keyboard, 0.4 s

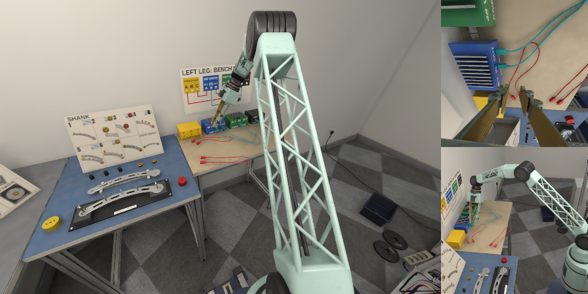R -36 492 951, -45 89 -13, 30 1 -96, 31. Base. Camera 614, 0 59 81, 100 0 0

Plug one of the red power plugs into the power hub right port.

> a65 f8 s28 i2 q24 l3
